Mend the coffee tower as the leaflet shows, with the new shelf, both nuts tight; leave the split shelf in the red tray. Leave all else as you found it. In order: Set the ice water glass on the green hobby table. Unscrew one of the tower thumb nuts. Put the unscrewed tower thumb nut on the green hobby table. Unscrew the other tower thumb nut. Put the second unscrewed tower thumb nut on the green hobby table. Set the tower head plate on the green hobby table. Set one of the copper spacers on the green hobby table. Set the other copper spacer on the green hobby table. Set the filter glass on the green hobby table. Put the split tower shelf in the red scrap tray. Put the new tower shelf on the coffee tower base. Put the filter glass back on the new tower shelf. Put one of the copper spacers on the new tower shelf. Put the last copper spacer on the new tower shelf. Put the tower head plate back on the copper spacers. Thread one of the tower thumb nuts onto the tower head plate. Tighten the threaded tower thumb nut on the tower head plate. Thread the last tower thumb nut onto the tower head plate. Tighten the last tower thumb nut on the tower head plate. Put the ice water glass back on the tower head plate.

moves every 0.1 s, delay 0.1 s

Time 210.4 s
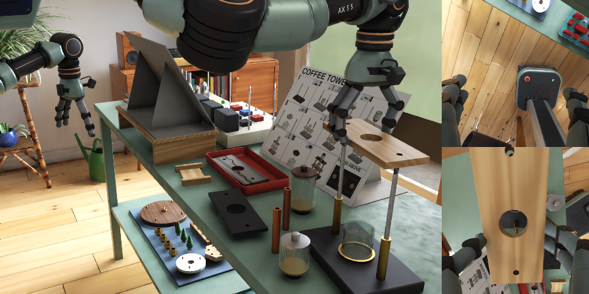C521 R563564439501600501404502471073t500454645i512544647m488544646e500513392 L395604561498600500577502437126t500575645i512426647m488426647e344559502

hold
hold
R498499500
hold
R498501500
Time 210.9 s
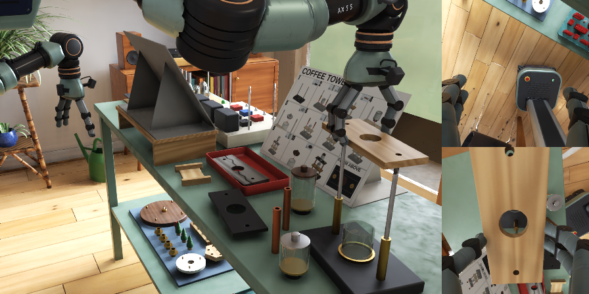C521 R563565439501600501404502471073t500454645i512544647m488544646e500512391 L395604561498600500577501437126t500575645i512426647m488426647e344559502

R498501499
R498501499
hold
R498499500
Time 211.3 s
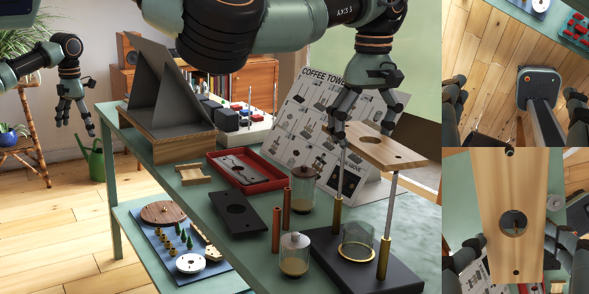C521 R563566439501600501404502471073t500454645i512544647m488544646e499513391 L395604561498600500577502437126t500575645i512426647m488426647e344559502

hold
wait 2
R498499499
R498500499
R498501499
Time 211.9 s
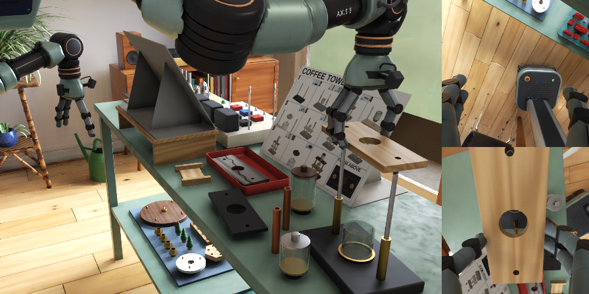C521 R562566439501600501404502471073t500454645i512544647m488544646e499513391 L395604561498600500577502436126t500575645i512426647m488426647e344559502

R498502499
R499503500
R499502500
R499502500
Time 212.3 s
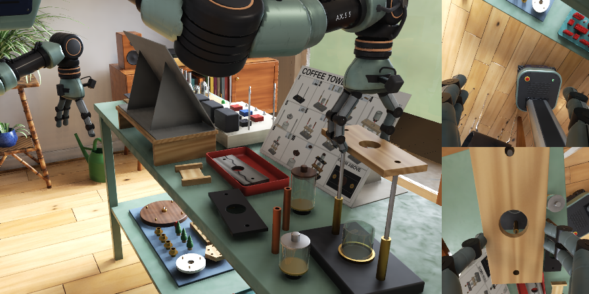C521 R563568439501600501404501471073t500454645i512544647m488544646e499514392 L395604561498600500577502437126t500575645i512426647m488426647e344559502

R498502500
hold
R499500500
hold
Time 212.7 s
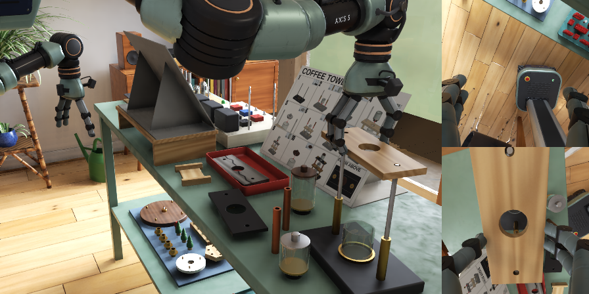C521 R563569439501600501404502471073t500454645i512544647m488544646e499515392 L395604561498600500577502437126t500575645i512426647m488426647e344559502

hold
hold
R499500500
R499503500
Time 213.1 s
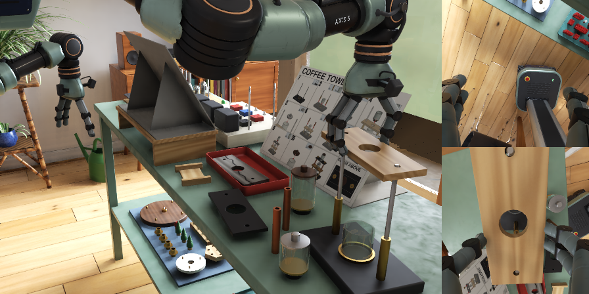C521 R563569439501600501404502471073t500454645i512544647m488544646e499515392 L395604561498600500577501436126t500575645i512426647m488426647e344559502

R498507499
R498509499
R498512498
R498517498
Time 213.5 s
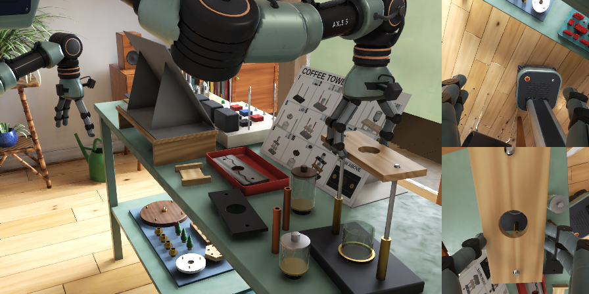C521 R563571439502600501404502471073t500454645i512544646m488544646e499516393 L394604561498600500577501437126t500575645i512426647m488426647e344559502

R499520498
R499512499
R498508499
R498508499
